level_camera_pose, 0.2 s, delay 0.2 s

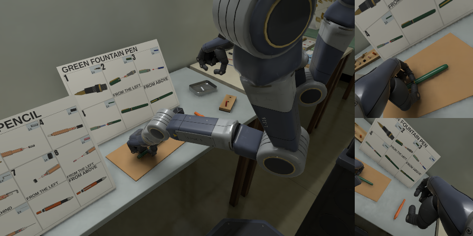R 111 356 723, -1 100 0, -73 0 69, 13, tips 17 27 106, 17 67 108, 6 44 74, -10 40 66, -22 39 59. L -106 608 609, 6 100 7, 78 0 -63, 0, tips 18 -35 106, 19 -55 108, 6 -45 63, -10 -43 57, -20 -38 54. Base. Camera 611, 0 60 80, 100 0 0
R528589431499600500427500569013t500500500i500500500m500500500r500500500l500500500 L474652402506600507578500437000t500500500i500500500m500500500r500500500l500500500 B500500500

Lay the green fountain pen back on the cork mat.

R528589431499600500427500569014 Lt502481490i503517487m500500501r500501500l501500500
